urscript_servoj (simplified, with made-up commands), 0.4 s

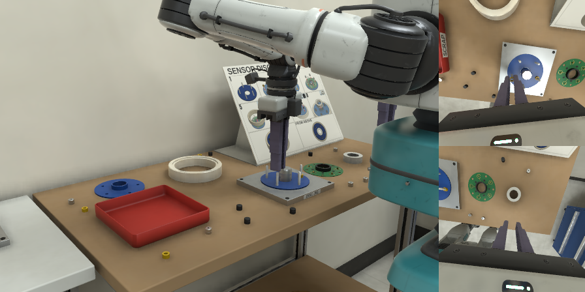R joints 94 73 -85 134 -83 96 -119, 319 -280 972, 0 0 -100, 0 -100 0, 22. L joints 104 24 -110 111 -82 73 -80, 385 66 911, 0 0 -100, 28 -96 0, 11. Torso joints 366. Base. Camera -253 765 1236, 74 -61 -29, -63 -77 0
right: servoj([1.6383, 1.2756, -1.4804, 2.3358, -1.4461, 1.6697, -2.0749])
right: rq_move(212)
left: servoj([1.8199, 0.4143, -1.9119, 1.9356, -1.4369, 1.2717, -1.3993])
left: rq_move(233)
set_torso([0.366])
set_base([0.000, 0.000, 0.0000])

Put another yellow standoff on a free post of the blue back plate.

left: servoj([1.7794, 0.4042, -1.9395, 1.9284, -1.4856, 1.2399, -1.3867])
left: rq_move(255)
